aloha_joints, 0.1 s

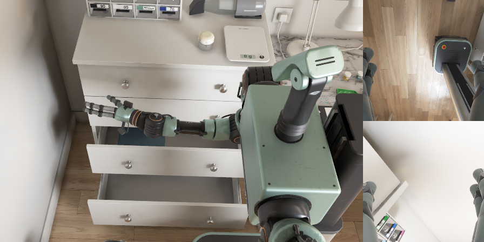R joints -6 15 104 -59 -31 11, 597 -412 897, 90 -44 -2, 40 78 48, 126, tips 0 -75 146, 12 74 147, -12 74 147. L joints -3 146 113 -37 68 -76, 411 362 1133, 0 0 -100, 0 -100 0, 126, tips 0 75 145, 12 -74 147, -12 -74 147. Torso joints 649. Camera 332 583 2006, -3 -64 -77, -100 -1 4
[-0.044, 2.552, 1.980, -0.643, 1.191, -1.330, 1.00, 0.000, 0.075, 0.145, 0.012, -0.074, 0.147, -0.012, -0.074, 0.147, -0.098, 0.262, 1.819, -1.027, -0.548, 0.191, 1.00, 0.000, -0.075, 0.146, 0.012, 0.074, 0.147, -0.012, 0.074, 0.147, 0.649]

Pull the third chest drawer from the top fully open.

[-0.044, 2.551, 1.980, -0.642, 1.191, -1.330, 1.00, 0.000, 0.075, 0.145, 0.012, -0.074, 0.147, -0.012, -0.074, 0.147, -0.087, 0.170, 1.816, -1.053, -0.658, 0.129, 1.00, 0.000, -0.075, 0.146, 0.012, 0.074, 0.147, -0.012, 0.074, 0.147, 0.649]
